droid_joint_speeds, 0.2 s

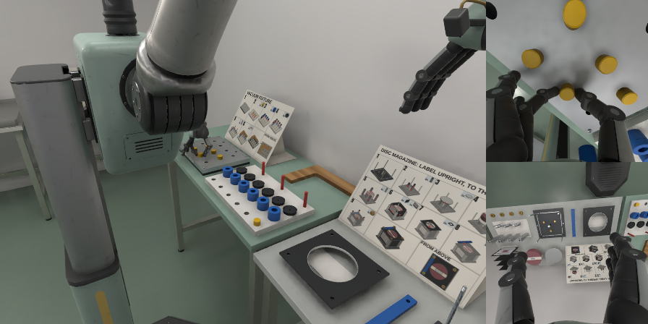R joints -3 145 -3 88 -84 55 2, 402 -538 499, 0 0 -100, 0 100 0, 126, tips 0 -75 145, 23 74 147, 0 74 147, -23 74 147. L joints 91 78 -120 103 -62 -7 -112, 398 483 27, 0 1 -100, 71 -71 -1, 22, tips 0 21 144, 23 -78 145, 0 -19 146, -23 -79 145. Torso joints 847. Base. Camera -68 -729 622, 45 77 -45, 87 -50 1

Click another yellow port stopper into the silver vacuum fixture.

[0.01, 0.00, 0.00, 0.00, 0.00, 0.00, 0.00, 0.00, 0.000, 0.000, 0.000, 0.000, 0.000, 0.000, 0.000, 0.000, 0.000, 0.000, 0.000, 0.000, 0.04, 0.02, 0.03, 0.04, -0.07, 0.00, 0.01, 0.71, 0.000, 0.033, 0.002, 0.000, -0.053, -0.028, 0.000, -0.030, -0.001, 0.000, -0.056, -0.031, 0.001, 0.000, 0.000, 0.00]
